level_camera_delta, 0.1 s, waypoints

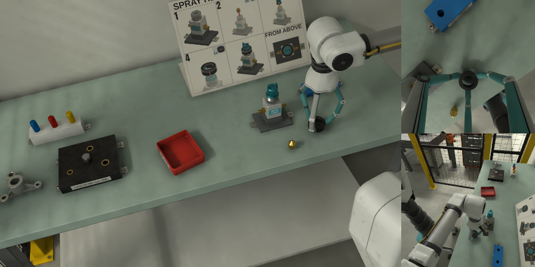R 230 898 846, 0 100 0, 56 0 -83, 42, tips 0 -27 198, 24 14 199, -24 14 199. Base. Camera 1769, -8 73 68, 99 12 0

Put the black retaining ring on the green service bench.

R500508500500501500486t500515496i475486491m523488493 B500499500
